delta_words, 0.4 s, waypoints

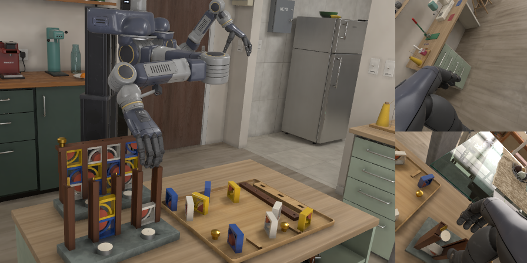R -106 386 1007, 1 100 1, 67 0 -75, 43, tips 15 18 125, 21 76 125, 4 76 125, -12 77 121, -28 79 109. L 200 160 1934, 0 100 0, -100 0 9, 96, tips 15 12 123, 21 -106 124, 4 -106 125, -13 -107 122, -28 -104 102. Base. Camera 604, 2 28 96, 100 -7 0

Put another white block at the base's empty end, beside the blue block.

R right 80 up 23 away 3 ccw 13 open 1t500500500i501500500m500500500r500500500l500500500 L right 0t500500500 B500500500
